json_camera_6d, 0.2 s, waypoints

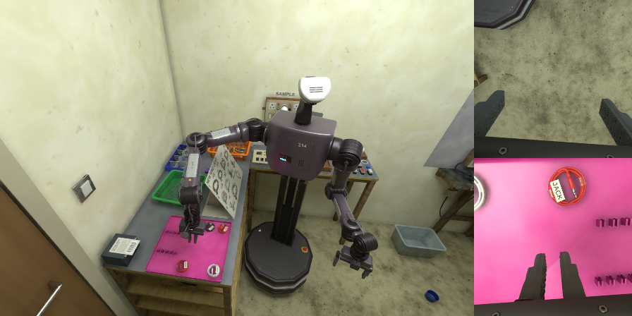R -210 388 1027, -11 84 54, -99 -14 2, 15. L 502 500 974, 0 81 59, 89 27 -37, 110. Base. Camera 1818, 0 -81 -59
{"right": {"position": [-0.210, 0.388, 1.027], "rotation": [-0.092, 0.532, -0.842, -0.990, -0.138, 0.021], "gripper": 0.015}, "left": {"position": [0.502, 0.500, 0.974], "rotation": [0.457, -0.526, 0.717, 0.889, 0.273, -0.367], "gripper": 0.110}, "base": [0.000, 0.000, 0.000]}

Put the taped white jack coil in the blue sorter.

{"right": {"position": [-0.165, 0.418, 0.991], "rotation": [0.013, 0.548, -0.836, -0.994, -0.085, -0.071], "gripper": 0.015}, "left": {"position": [0.502, 0.500, 0.974], "rotation": [0.457, -0.525, 0.718, 0.889, 0.274, -0.366], "gripper": 0.110}, "base": [0.000, 0.000, 0.000]}
